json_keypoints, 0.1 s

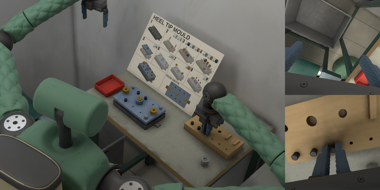R 585 -266 49, 0 0 -100, -25 -97 0, 12. L 797 452 189, 0 0 -100, 0 -100 0, 110. Camera -594 -631 1283, 65 37 -66, 54 -84 6
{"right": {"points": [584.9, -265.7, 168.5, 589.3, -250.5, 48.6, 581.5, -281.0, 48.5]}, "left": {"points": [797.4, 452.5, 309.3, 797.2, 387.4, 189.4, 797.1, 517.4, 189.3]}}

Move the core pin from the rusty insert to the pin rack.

{"right": {"points": [584.9, -265.6, 168.1, 590.7, -243.6, 48.1, 579.5, -287.8, 48.1]}, "left": {"points": [797.4, 452.5, 309.2, 797.3, 387.4, 189.2, 797.2, 517.4, 189.1]}}
